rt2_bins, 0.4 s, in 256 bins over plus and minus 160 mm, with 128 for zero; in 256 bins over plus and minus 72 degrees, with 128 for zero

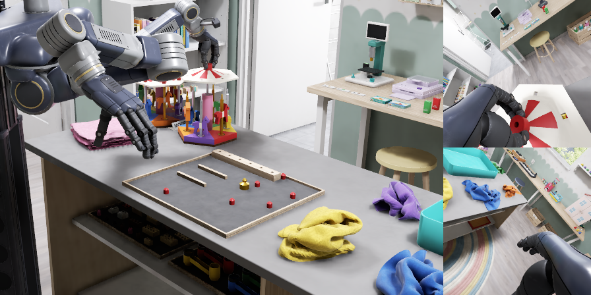R 298 -469 386, 1 0 -100, 94 -34 2, 96, tips 15 -12 123, 21 106 124, 4 106 125, -13 107 122, -28 104 102. L 409 668 278, 0 -1 -100, -53 -85 1, 21, tips 16 -27 124, 24 -60 125, 6 -64 125, -10 -43 56, -22 -42 50. Base. Camera 502 -1612 816, -2 94 -35, 100 3 2

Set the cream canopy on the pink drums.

0 128 128 128 128 128 128 0 128 128 128 128 128 128 128 128 128 128 128 128 128 128 128 127 128 116 128 128 128 240 128 128 128 128 128 128 128 128 128 128 128 128 128 128 128 128 128 128
